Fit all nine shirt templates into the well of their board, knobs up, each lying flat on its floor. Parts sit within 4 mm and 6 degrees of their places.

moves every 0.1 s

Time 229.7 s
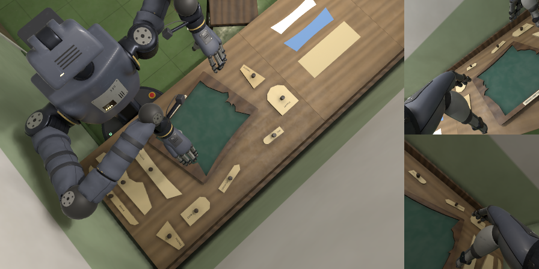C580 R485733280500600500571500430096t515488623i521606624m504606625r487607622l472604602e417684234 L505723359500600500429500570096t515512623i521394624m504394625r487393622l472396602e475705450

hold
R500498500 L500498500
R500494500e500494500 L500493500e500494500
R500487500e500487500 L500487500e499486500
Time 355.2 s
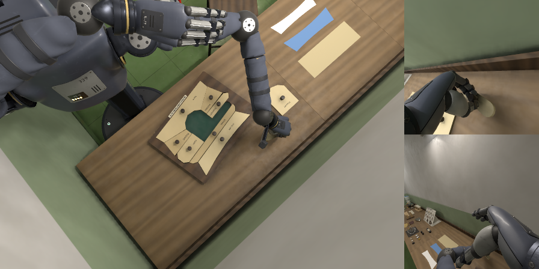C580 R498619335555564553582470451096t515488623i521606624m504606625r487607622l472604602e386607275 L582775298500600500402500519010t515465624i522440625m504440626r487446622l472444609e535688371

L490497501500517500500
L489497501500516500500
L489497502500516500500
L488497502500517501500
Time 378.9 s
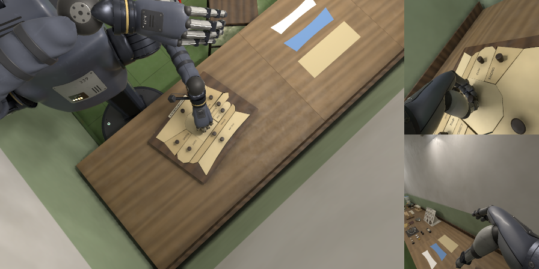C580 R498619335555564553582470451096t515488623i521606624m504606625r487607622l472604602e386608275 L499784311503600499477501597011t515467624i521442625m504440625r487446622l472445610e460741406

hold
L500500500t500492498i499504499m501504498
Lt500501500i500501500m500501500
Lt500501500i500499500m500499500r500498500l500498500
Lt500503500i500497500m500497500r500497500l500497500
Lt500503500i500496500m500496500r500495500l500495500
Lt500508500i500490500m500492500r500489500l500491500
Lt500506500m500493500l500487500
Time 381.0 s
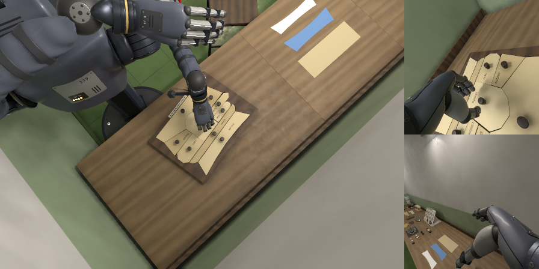C580 R498619335555564553582470451096t515488623i521606624m504606625r487607622l472604602e386608275 L500771312503600499478502598037t515479624i521427625m504427625r487427622l473424610e465739408

L520473527501505502500t500504500i500496500m500496500r500496500l500497500e517477520
L524479532501505502500t500511500i500490500m500490500r500489500l500490499
L525483533501505502500t500503500i500498500m500497500r500497500l500498499
L526485534501505501500t500510500i500490500m500490500r500490500l500493500e503480516
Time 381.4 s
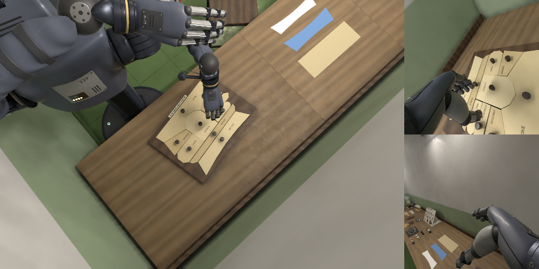C580 R498619335555564553582470451096t515488623i521606624m504606625r487607622l472604602e386608275 L510761324500600500485500599055t515488624i521418625m504418625r487417622l473416609e471728416

L527485535500505500500t500502500i500498500m500498500r500498500l500498500e495494506
L527486535500505500500t500510500i500490500m500490500r500490500l500493499
L527487535501505500500t500503500i500497500m500497500r500498499l500497499e501498501
L527488536501505500500t500511500i500490500m500490500r501490499l500490497
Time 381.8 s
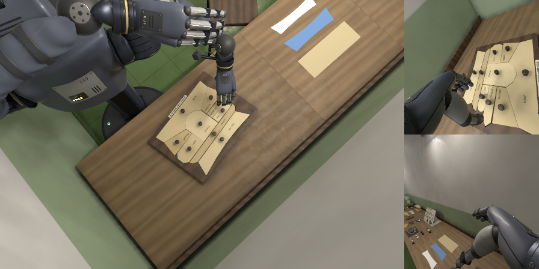C580 R498619335555564553582470451096t515488623i521606624m504606625r487607622l472604602e386608275 L522755339500600500493500600070t515496624i521411626m504410626r487410622l473410609e470725419

L526490535500505500500t500503500i500497500m500497500r501497500l500496499e505500499
L520494528500504500500t501511500i500489500m500489500r500489500l500491496
L513496519501503500500t501512498i500490499m500487499r500491500l499491495
L507498510r500492500l500493496
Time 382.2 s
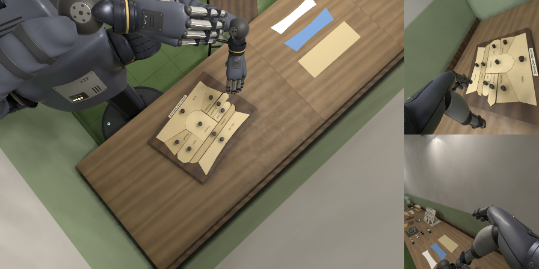C580 R498619335555564553582470451096t515488623i521606624m504606625r487607622l472604602e386609275 L530751351500600499499501600092t515507624i521399626m503400626r487400622l473402606e472725419

L502499503t500506499i500495499m501494500r500493500l499493497
hold
hold
hold
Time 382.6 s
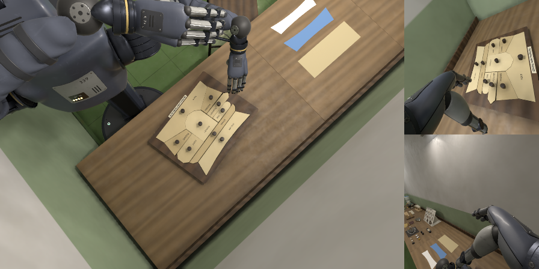C580 R498619335555564553582470451096t515488623i521606624m504606625r487607622l472604602e386609275 L531751352500600500500500600096t515513623i521396625m504394626r487393622l472396602e472724419

hold
hold
hold
hold
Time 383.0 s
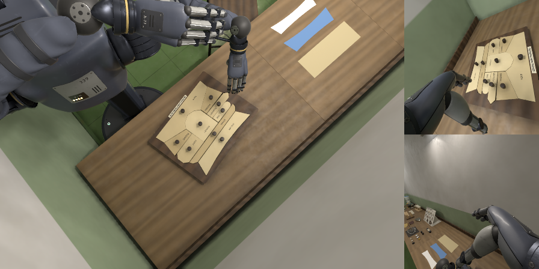C580 R498619335555564553582470451096t515488623i521606624m504606625r487607622l472604602e386609275 L531751352500600500500500600096t515512623i521396625m504394626r487393622l472396602e472724419

hold
hold
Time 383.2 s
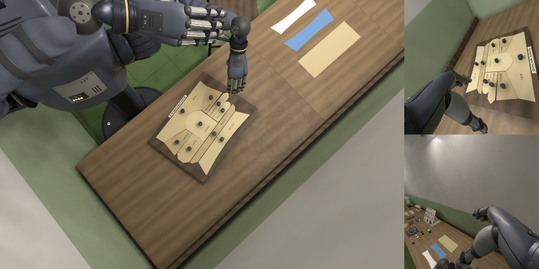C580 R498619335555564553582470451096t515488623i521606624m504606625r487607622l472604602e386609275 L531751352500600500500500600096t515512623i521396625m504394626r487393622l472396602e472724419

hold
hold
hold
hold
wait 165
done
